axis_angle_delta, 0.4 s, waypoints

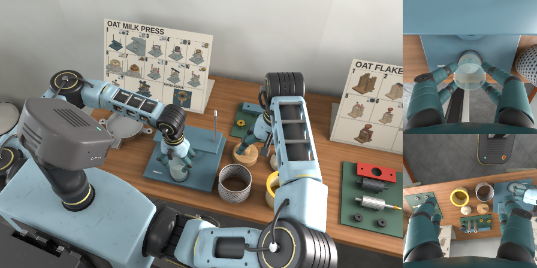R 342 -330 355, 0 0 -100, 0 100 0, 112, tips 19 -66 131, 19 66 131, -19 66 131, -19 -66 131. L 381 -50 91, 0 0 -100, 13 -99 1, 39, tips 19 27 131, 19 -28 131, -19 -28 131, -19 27 131. Base. Camera -166 -380 1083, 55 24 -80, 38 -92 -2

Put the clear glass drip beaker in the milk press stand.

right rotation: -0.70 -0.72 0.01 0.1
left position: 0.1 -0.1 -1.1; rotation: -0.06 -1.00 -0.02 0.4; gripper: 2.4; thumb: -0.1 -0.9 -0.2; index: 0.0 1.5 -0.3; middle: 0.0 1.4 -0.3; ring: 0.0 -1.4 -0.3
base: 0.0 0.0 0.0
